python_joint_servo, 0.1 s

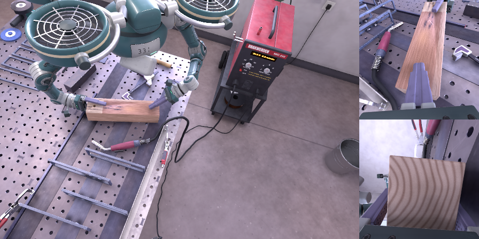R joints 2 63 -105 69 -136 -88 76, 116 -221 60, 60 79 -8, -3 -8 -100, 80. L joints 7 31 -36 109 79 -67 113, 217 -12 94, -12 -82 -55, -99 15 0, 0. Torso joints 671. Camera 798 -281 1071, -40 32 -86, 46 88 11
right.servo_j([0.044, 1.094, -1.832, 1.210, -2.368, -1.528, 1.327])
right.gripper.move(0.080)
left.servo_j([0.123, 0.543, -0.629, 1.908, 1.386, -1.171, 1.976])
left.gripper.move(0.000)
torso.move(0.671)

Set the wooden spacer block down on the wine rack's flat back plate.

right.servo_j([0.015, 1.137, -1.844, 1.186, -2.366, -1.562, 1.332])
left.servo_j([0.120, 0.537, -0.642, 1.903, 1.360, -1.170, 1.985])
